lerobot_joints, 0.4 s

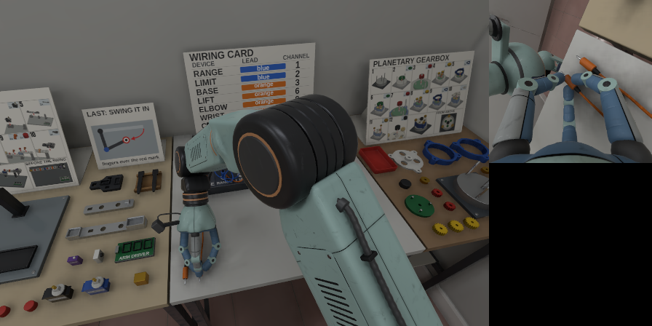R joints -26 36 90 18 84 25, 293 257 25, -71 7 -70, 70 -8 -71, 12, tips 0 -19 146, 12 3 144, -11 3 144. Torso joints 146. Base. Camera 63 195 598, 68 -13 -72, -19 -98 0
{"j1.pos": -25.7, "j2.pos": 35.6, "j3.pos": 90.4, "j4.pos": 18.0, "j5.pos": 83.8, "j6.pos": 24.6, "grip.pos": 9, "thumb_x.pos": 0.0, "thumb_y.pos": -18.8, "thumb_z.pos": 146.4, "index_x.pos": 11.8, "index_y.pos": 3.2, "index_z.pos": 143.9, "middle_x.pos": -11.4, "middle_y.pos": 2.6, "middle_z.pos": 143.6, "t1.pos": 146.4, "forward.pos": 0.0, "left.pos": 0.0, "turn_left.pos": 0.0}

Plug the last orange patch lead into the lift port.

{"j1.pos": -29.5, "j2.pos": 26.2, "j3.pos": 92.9, "j4.pos": 6.0, "j5.pos": 78.3, "j6.pos": 34.4, "grip.pos": 0, "thumb_x.pos": 0.0, "thumb_y.pos": -19.0, "thumb_z.pos": 146.3, "index_x.pos": -0.5, "index_y.pos": 2.5, "index_z.pos": 138.2, "middle_x.pos": 0.5, "middle_y.pos": 2.2, "middle_z.pos": 138.1, "t1.pos": 146.4, "forward.pos": 0.0, "left.pos": 0.0, "turn_left.pos": 0.0}
